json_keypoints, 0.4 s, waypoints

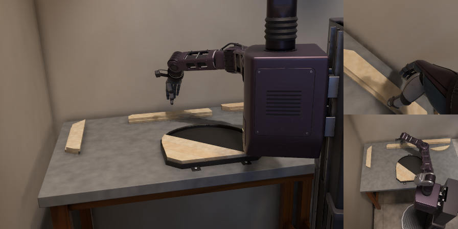R 445 -662 84, 5 2 -100, 35 -94 0, 62, tips 13 2 105, 18 77 105, 4 76 105, -10 77 102, -23 78 91. Base. Camera 104 821 527, 21 -92 -32, -98 -21 -5
{"arm": {"points": [439.7, -664.9, 203.5, 431.0, -624.0, 83.9, 459.8, -700.4, 83.6], "thumb": [12.7, 2.1, 104.6], "index": [17.8, 76.6, 105.5], "middle": [3.7, 76.3, 105.4], "ring": [-10.3, 76.7, 102.1], "little": [-23.4, 78.2, 90.6]}, "base": [0.0, 0.0, 0.000]}

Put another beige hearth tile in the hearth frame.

{"arm": {"points": [443.4, -668.3, 175.6, 436.1, -628.3, 55.6, 462.6, -705.2, 55.9], "thumb": [12.7, 1.8, 104.6], "index": [17.8, 76.3, 105.4], "middle": [3.7, 76.4, 105.4], "ring": [-10.3, 76.8, 102.1], "little": [-23.4, 78.4, 90.6]}, "base": [-0.1, 0.0, 0.000]}
